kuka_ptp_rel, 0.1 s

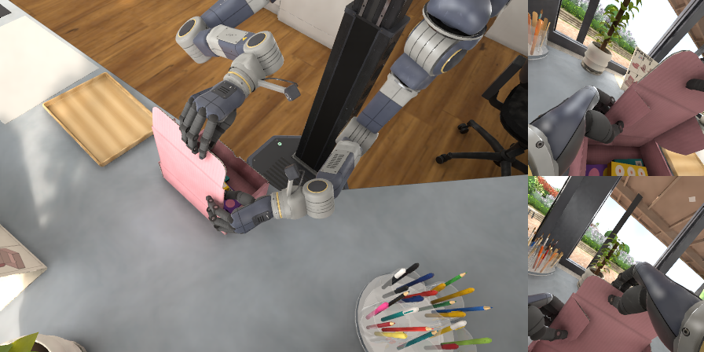R joints 18 56 -69 107 -8 -78 61, 576 -1 1034, 63 9 -77, 77 6 64, 0, tips 17 40 124, 24 54 125, 4 52 126, -13 53 121, -26 58 109. L joints -17 20 25 84 54 -58 14, 590 40 892, 14 -93 -34, -99 -15 0, 2, tips 16 -37 122, 25 -53 124, 3 -55 124, -12 -65 120, -28 -74 109. Torso joints 531. Base. Camera 808 282 1554, -45 -26 -86, -65 75 11

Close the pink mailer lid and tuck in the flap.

R: PTP_REL {A1 0.81, A2 -1.44, A3 -1.53, A4 0.76, A5 -3.01, A6 0.92, A7 1.00}
L: PTP_REL {A1 0.02, A2 0.06, A3 0.00, A4 -0.08, A5 -0.01, A6 -0.01, A7 -0.01}
L: GRIP(0.0)
